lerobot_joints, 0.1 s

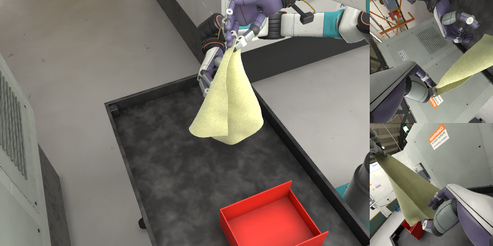R joints 55 57 -29 100 119 -56 34, 547 -162 1068, -25 91 -32, 96 27 0, 33, tips 15 22 122, 21 70 123, 3 71 123, -12 72 119, -28 82 106. L joints 146 1 -103 86 71 -77 1, 571 -101 1256, 73 62 -30, -58 79 21, 0, tips 14 -44 122, 21 -54 121, 3 -48 123, -12 -48 119, -28 -50 106. Torso joints 303. Camera 853 438 1698, -19 -64 -74, -93 36 -8
{"right_j1.pos": 55.4, "right_j2.pos": 56.9, "right_j3.pos": -29.1, "right_j4.pos": 99.9, "right_j5.pos": 119.5, "right_j6.pos": -56.3, "right_j7.pos": 34.3, "right_grip.pos": 36, "right_thumb_x.pos": 15.5, "right_thumb_y.pos": 22.0, "right_thumb_z.pos": 121.9, "right_index_x.pos": 21.0, "right_index_y.pos": 69.7, "right_index_z.pos": 122.7, "right_middle_x.pos": 3.5, "right_middle_y.pos": 70.7, "right_middle_z.pos": 122.7, "right_ring_x.pos": -12.3, "right_ring_y.pos": 72.0, "right_ring_z.pos": 119.3, "right_little_x.pos": -27.9, "right_little_y.pos": 82.1, "right_little_z.pos": 106.3, "left_j1.pos": 146.4, "left_j2.pos": 0.6, "left_j3.pos": -103.0, "left_j4.pos": 86.1, "left_j5.pos": 71.3, "left_j6.pos": -77.3, "left_j7.pos": 1.2, "left_grip.pos": 0, "left_thumb_x.pos": 14.4, "left_thumb_y.pos": -43.7, "left_thumb_z.pos": 122.4, "left_index_x.pos": 20.7, "left_index_y.pos": -54.5, "left_index_z.pos": 121.0, "left_middle_x.pos": 3.0, "left_middle_y.pos": -47.6, "left_middle_z.pos": 123.1, "left_ring_x.pos": -12.2, "left_ring_y.pos": -47.8, "left_ring_z.pos": 119.3, "left_little_x.pos": -27.9, "left_little_y.pos": -49.8, "left_little_z.pos": 105.8, "t1.pos": 303.4}

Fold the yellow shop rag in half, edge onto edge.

{"right_j1.pos": 56.0, "right_j2.pos": 55.1, "right_j3.pos": -29.5, "right_j4.pos": 98.3, "right_j5.pos": 120.3, "right_j6.pos": -58.5, "right_j7.pos": 32.4, "right_grip.pos": 32, "right_thumb_x.pos": 15.4, "right_thumb_y.pos": 23.0, "right_thumb_z.pos": 121.9, "right_index_x.pos": 21.1, "right_index_y.pos": 71.7, "right_index_z.pos": 122.7, "right_middle_x.pos": 4.5, "right_middle_y.pos": 71.7, "right_middle_z.pos": 122.7, "right_ring_x.pos": -12.4, "right_ring_y.pos": 71.9, "right_ring_z.pos": 119.4, "right_little_x.pos": -27.9, "right_little_y.pos": 79.1, "right_little_z.pos": 107.3, "left_j1.pos": 146.4, "left_j2.pos": 0.6, "left_j3.pos": -103.0, "left_j4.pos": 86.1, "left_j5.pos": 71.3, "left_j6.pos": -77.3, "left_j7.pos": 1.2, "left_grip.pos": 0, "left_thumb_x.pos": 18.0, "left_thumb_y.pos": -66.3, "left_thumb_z.pos": 111.0, "left_index_x.pos": 20.4, "left_index_y.pos": -41.7, "left_index_z.pos": 116.5, "left_middle_x.pos": 4.5, "left_middle_y.pos": -41.6, "left_middle_z.pos": 119.9, "left_ring_x.pos": -12.2, "left_ring_y.pos": -47.8, "left_ring_z.pos": 119.3, "left_little_x.pos": -27.7, "left_little_y.pos": -50.4, "left_little_z.pos": 106.1, "t1.pos": 303.5}
